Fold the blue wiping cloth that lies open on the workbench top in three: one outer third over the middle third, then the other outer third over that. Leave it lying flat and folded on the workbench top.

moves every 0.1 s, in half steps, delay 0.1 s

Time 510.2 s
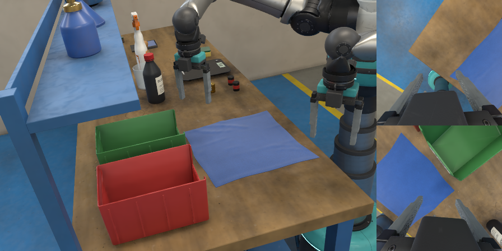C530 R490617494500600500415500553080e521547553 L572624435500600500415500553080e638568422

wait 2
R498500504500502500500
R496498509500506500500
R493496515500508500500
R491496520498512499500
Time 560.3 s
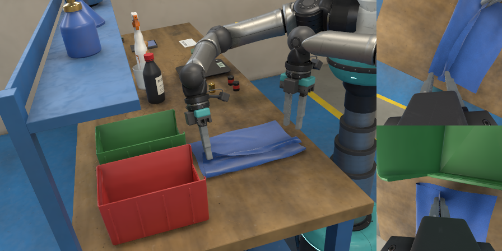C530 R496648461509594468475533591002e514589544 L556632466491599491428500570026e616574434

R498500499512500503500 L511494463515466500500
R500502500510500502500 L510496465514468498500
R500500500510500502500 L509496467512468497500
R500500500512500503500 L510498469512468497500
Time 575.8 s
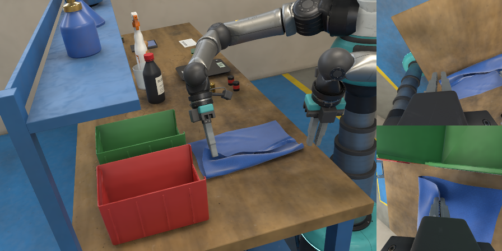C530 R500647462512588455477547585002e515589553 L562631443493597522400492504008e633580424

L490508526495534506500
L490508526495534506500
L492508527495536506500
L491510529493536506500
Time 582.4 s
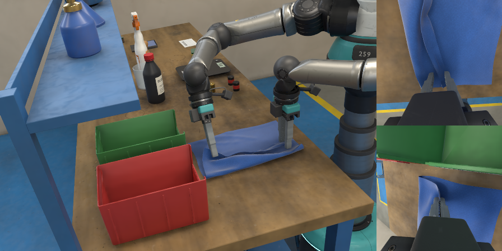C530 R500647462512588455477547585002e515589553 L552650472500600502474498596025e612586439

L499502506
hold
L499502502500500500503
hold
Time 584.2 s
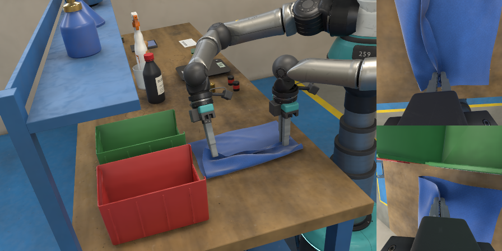C530 R500647462512588455477547585002e515589553 L552650474500600502474498597007e611586440

L500502500
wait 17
L500500500
L500502500
hold
hold
hold
hold
hold
hold
hold
hold
hold
hold
hold
hold
hold
hold
hold
L500500500
hold
L500502500
hold
hold
hold
hold
hold
hold
hold
hold
L500504500
L500502500
L499502502
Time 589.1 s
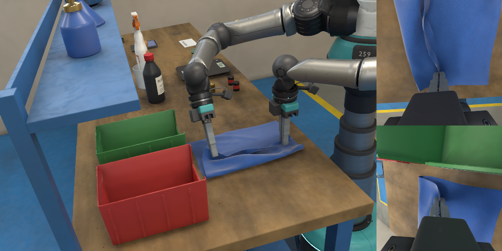C530 R500647462512588455477547585002e515589553 L552650474500600502474498597002e611586440

hold
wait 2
L499494502
L501488503
L500484504497500501500
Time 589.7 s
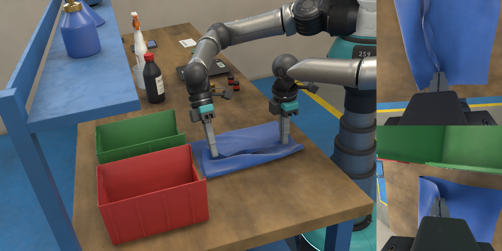C530 R500647462512588455477547585002e515589553 L552649475500600502474499597002e610586440

L501480503
L500480504
L501484503498500499500
L501490503
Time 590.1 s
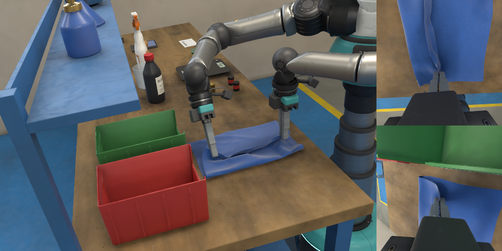C530 R500647462512588455477547585002e515589553 L552646475500600500474500596002e610584440

hold
hold
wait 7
R500492500504500502500 L500494500
R500482500505500503500 L501486498
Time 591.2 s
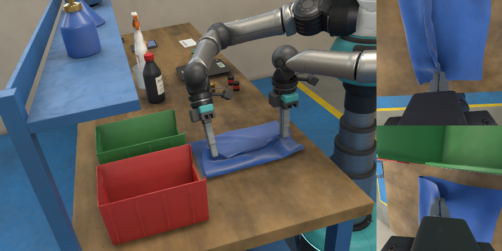C530 R500647462512588455477547585002e515589553 L552645476500600500474500597002e610583440

R499476497508500502500 L504480497
R502476496510500502500 L504478497
R501474494512500503500 L504478495
R501472494512500503500 L505478494
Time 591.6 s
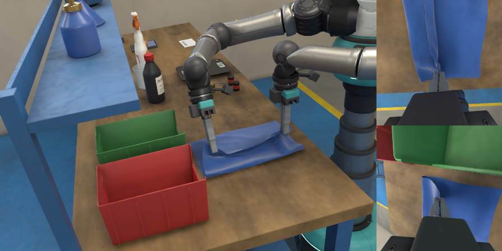C530 R500643462511591460476542588002e515588550 L553641475500600500474500597002e610581440

R502474492514500504500 L505476494
R502476490515500505500 L506476492
R504476486516500503500 L507476490
R505476485515500505500 L508476488
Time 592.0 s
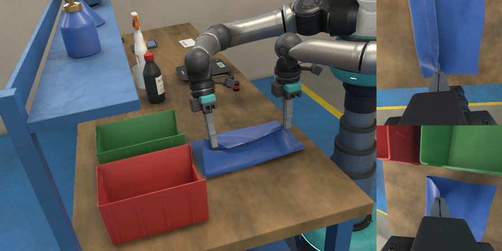C530 R500637460508595469475532591002e514587543 L554636474500600500474500597002e611578438

R507478481517500506500 L508478484
R506480478517500506500 L509480480
R506484477517500506500 L510484478
R506488477515500505500 L510486478
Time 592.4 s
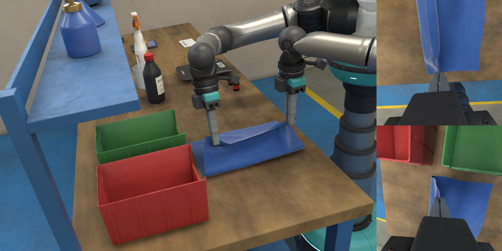C530 R502632456505598480474520594002e514586532 L555631470500600500474500597002e614576436

R506492478515500505500 L509488480
R506494478514500504500 L508492477
R506496478514500504500 L507494479
R505496480512500503500 L507496481
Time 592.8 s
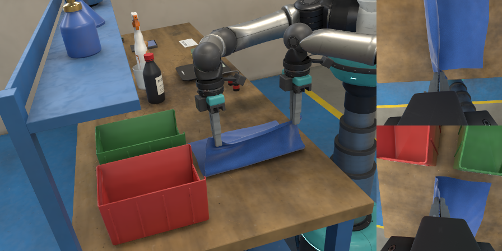C530 R503630452502600490473510596002e515584521 L557629466500600500474500597002e617575434

R506496483510500502500 L506498483
R505496485507500503500 L505498485
R502498490505500503500 L504498491
L502500496
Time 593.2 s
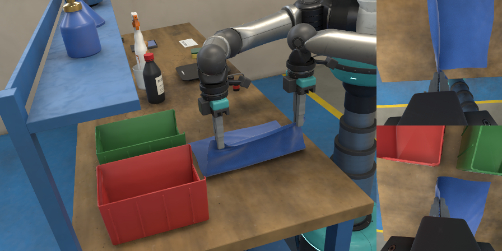C530 R504629448500600498473502596002e518583513 L559628462500600500474500597002e619574432

hold
hold
hold
hold
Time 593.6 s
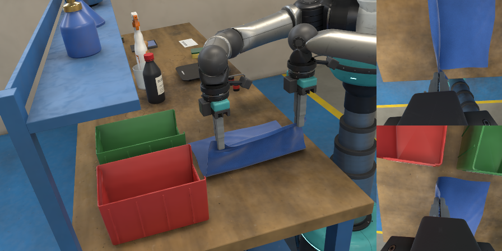C530 R504629447500600500473500596002e518582512 L559628462500600500474500597002e619574432

R498500499 L502498501
R498498499 L504498502
R498498499
hold
hold
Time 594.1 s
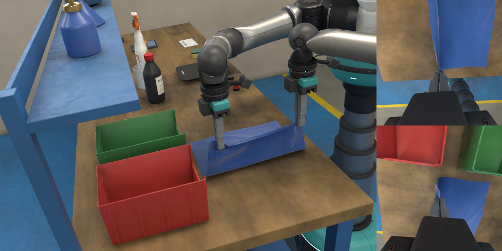C530 R504629447500600500473500596002e518582511 L559628462500600500474500597002e619574432

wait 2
R500500500502500492500
R500500500506500483500
R503500499505500480500
R502500501507500481500
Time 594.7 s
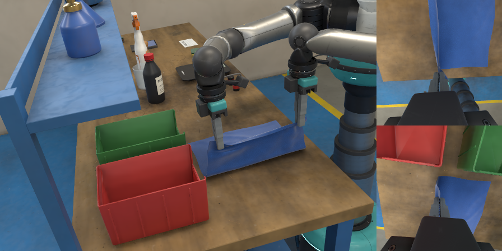C530 R504629447506600502473500596002e519582509 L559628462500600500474500597002e619574432

R502500501507500481500
R502500501507500481500
R500500500505500480500
R500498500504500482500
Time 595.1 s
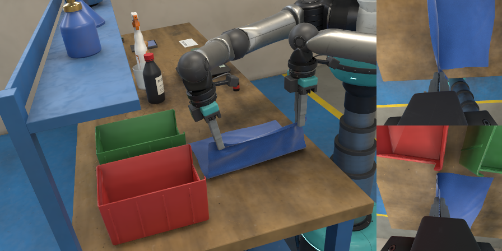C530 R504629447521598506474500596002e522581503 L559628462500600500474500597002e619574432

R502500501505500489500
hold
R500500500
hold
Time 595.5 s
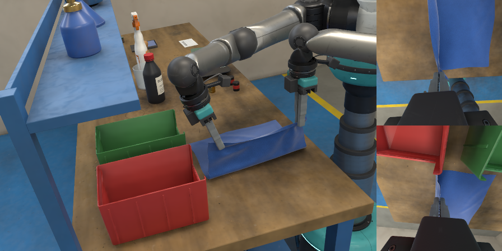C530 R505629447530595509473500596002e526578496 L559628462500600500474500597002e619574432

hold
hold
R498502499 L502500501
R497504501
hold
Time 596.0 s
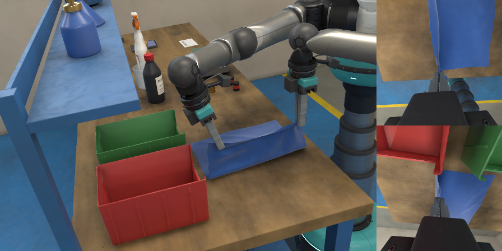C530 R504629447530595509474500596002e527578496 L559628462500600500474500597002e620574432

L502500501
R498500499
hold
hold
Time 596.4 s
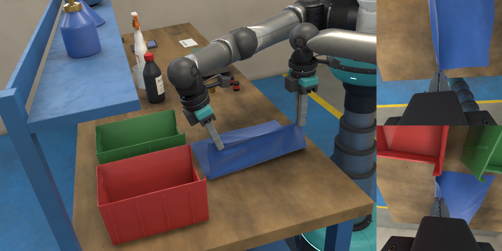C530 R504629447530595509474500596002e527578496 L560628462500600500474500597002e620574431

hold
hold
R498500499 L502500501
hold
L503500499
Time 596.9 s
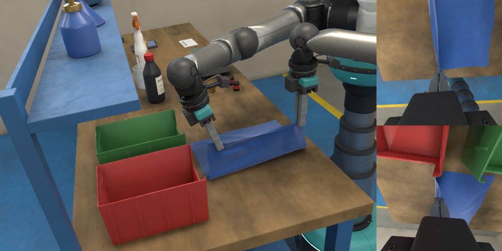C530 R504629447530595509474500596002e527578495 L560628462500600500474500597002e620574431

hold
L502500501
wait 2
R500502496494500499500 L503502495496500500500
R501504489487500499500 L502504490489500499500
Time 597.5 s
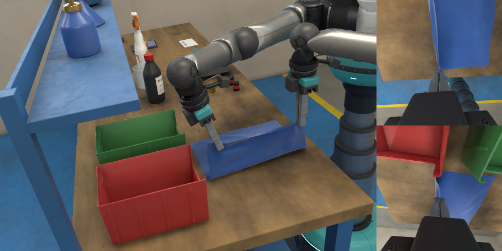C530 R504629447530595509474500596002e527578495 L560628462500600500474500597002e620574431

R501506487486500498500 L502506486485500500500
R504506486484500497500 L505506485483500499500
R506506483482500496500 L507506481481500498500
R505506480482500496500 L505506480481500498500
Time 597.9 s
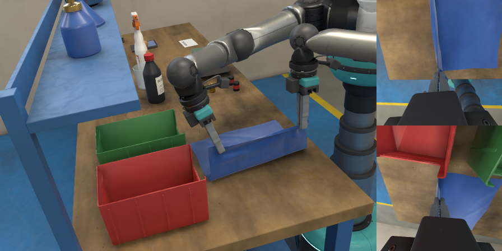C530 R505630444531595499473510596002e524581500 L561629459500599490474510596002e619573432

R506506478481502498500 L505508476481500498500
R506506477479502497500 L508508473480500500500
R506508477479500497500 L507508475480502500500
R506508474479500497500 L506508472481502498500
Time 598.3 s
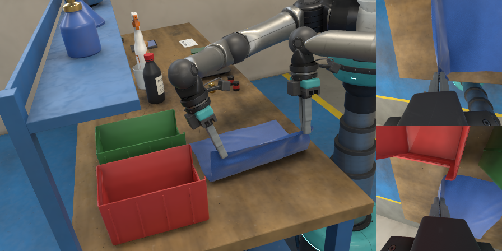C530 R506632440533593486474523594002e521585505 L562630454501597476474524594002e618571432

R506508472481500498500 L507508470481500498500
R506508472481502498500 L508508468481500498500
R506508472481502498500 L510510469481502498500
R507508470483502499500 L510510469483502499500
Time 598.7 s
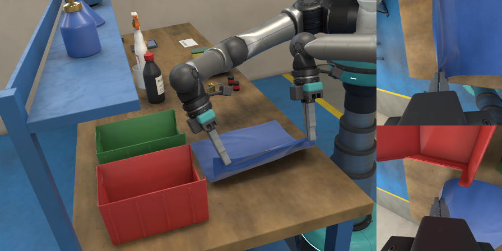C530 R507634434535590473475537590002e521588508 L563632448502593462475537590002e618570433

R508506468483502499500 L508508468485502500500
R508506468485502500500e499508506 L508508468485502500500
R506506472485502500500 L509508471485502500500
R506506474487502500500 L509508471487500499500
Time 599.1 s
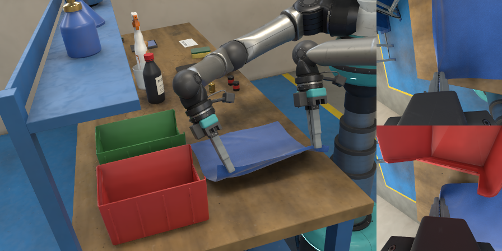C530 R509635427535586462477547585002e521591509 L565634441501587451477548585002e619570432

R506506474489502499500 L508506473489500499500
R507506475489502499500 L507506475489502499500
R506504478491502500500 L508506477492502498500
R503502484493500501500 L506506483494500499500
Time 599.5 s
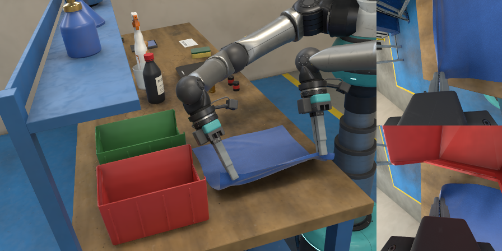C530 R510636422535582454478555581002e521593509 L567636435501583444478555580002e620570432

R502502490496500500500 L503504488
R500502496 L502502496
hold
hold
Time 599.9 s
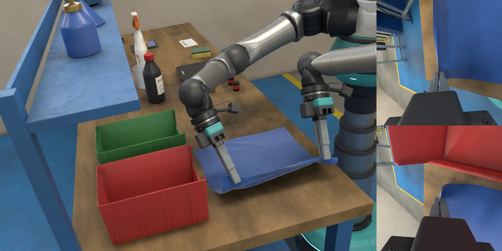C530 R511637420535580452478557579002e522594508 L567637432501581442478557579002e621570431

R498496504 L499494506
R498492510498500499500 L498488510
R496490514496500498500 L496484514
R496490514 L497486516e489482510
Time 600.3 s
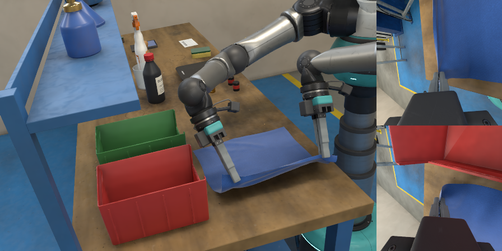C530 R511636420535580451478557579002e521594509 L567636433501581442478557579002e620569431

R495488515496500498500 L496486518e488478512
R494490517496500500500 L496488518e487478514
R496494518496500500500 L494490522
R496494518496502500500 L494490523
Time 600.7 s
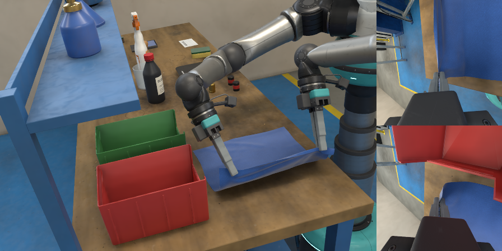C530 R510634423536579449478560577002e519595514 L566633437501581442478557579002e618565434

R493494521496502500500 L493492525498500499500e483486517
R492496523494502499500 L493494525e481476522
R492498523494502499500 L492496527497502501500e481480522
R494498523493502501500 L493496530
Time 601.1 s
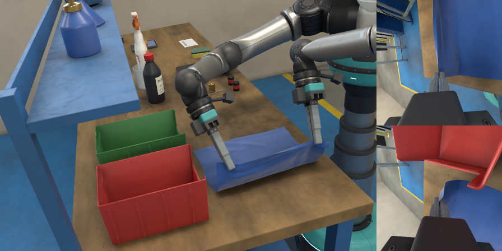C530 R509633428535577446479563575002e518596521 L565631442501581441478558578002e614562438

R494498523493502501500 L493498530
R493500525493502501500 L493500530497500501500
R491502524493502501500 L493504530
R491504524493502501500 L493508530497502501500
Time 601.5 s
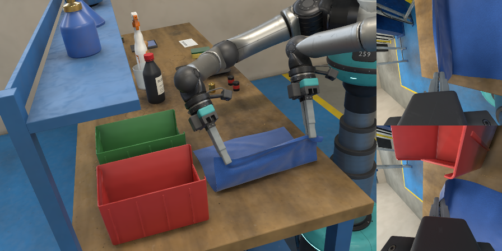C530 R507632433533574442480566572002e516597529 L563630449500580440478559578002e610561442

R494508523496502500500 L491510529
R494510523493502501500 L491512529496500498500
R493512521493502501500 L494514528496500498500
R493514521493504501500 L494516526
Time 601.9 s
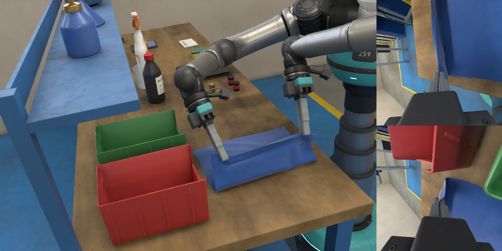C530 R506634438532572439481569570002e516598536 L561632454499579438479560577002e606563446

R494514517 L495516520497500501500
R494514517496502500500 L496518518
R494516517494502499500 L496518518497502501500
R495516515493502501500 L496520518
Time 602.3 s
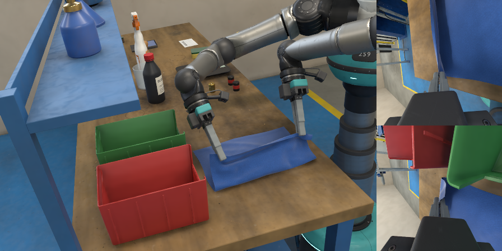C530 R505637443531569435481572567002e516599542 L560636460499577436479562576002e602565451

R496516514495502502500 L497520516498500499500
R495518511496502500500 L496522514498500499500
R496520509 L497522512
R496520509497502501500 L498522510497502501500e491524509
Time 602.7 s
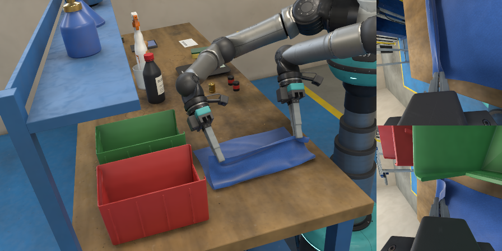C530 R504640446529567432482574565002e517600547 L559640463499576435479563575002e599568454

R497518507496502500500 L498520508e496532503
R497516507e501506512 L498520508e498540499
R497518505497500501500e503502508 L499518506e500540500
R496510503 L498514504e500530500
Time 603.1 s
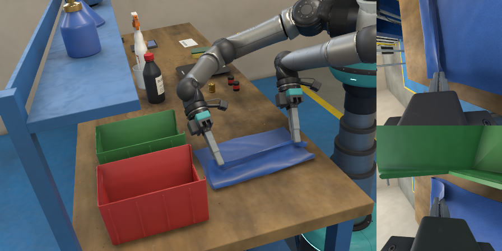C530 R503645448529565430483576563002e518601549 L559645465498576435480564574002e598575455

R501510503498502499500 L501510503498500499500e499520502
R500504500
hold
L502500501
